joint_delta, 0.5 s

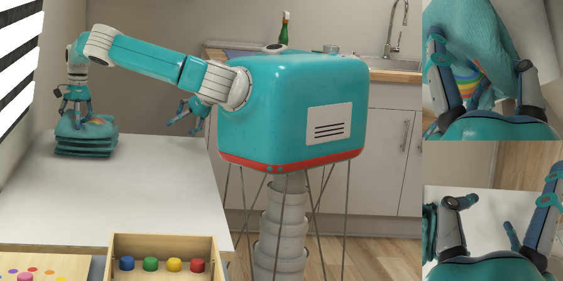R joints 92 25 -87 109 42 -82 -80, 484 19 812, 66 12 -74, -73 -15 -67, 66, tips 0 -40 123, 96 0 108, 0 39 123, -97 0 108. L joints 98 62 -104 68 -67 73 84, 578 388 824, -1 1 -100, 45 89 0, 21, tips 0 21 120, 89 0 114, 0 -14 118, -90 0 114. Torso joints 315. Base. Camera -1110 1321 1343, 72 -64 -28, -65 -76 8

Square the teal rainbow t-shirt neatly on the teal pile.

R500500500500500500500501t500501500i500500500m500500500r501500501 L497499507499512504497479t500500498i501500500m500531475r501500500
